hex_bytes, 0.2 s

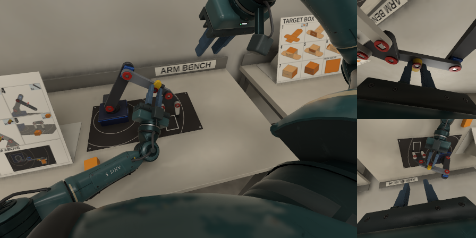R 69 176 377, -32 83 46, -89 -10 -44, 36. L -78 354 450, 8 -36 93, -75 -63 -18, 22. Base. Head -32 48. Camera 521, 0 74 67, 100 0 0

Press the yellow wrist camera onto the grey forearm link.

800800800800800800ACA820804838800800800FF4800800800800800
